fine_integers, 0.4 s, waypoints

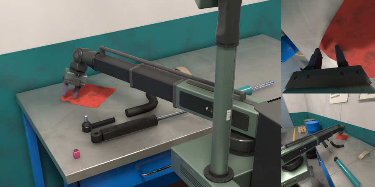R 811 342 929, 7 41 -91, -16 -90 -41, 39. Base. Camera -862 843 1807, 79 -40 -46, -47 -88 -3
81083,34212,92949,-27053,2364,-450,3931,0,0,0

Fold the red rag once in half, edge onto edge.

81287,35230,98609,-23499,2037,-786,3931,-2,-2,-1
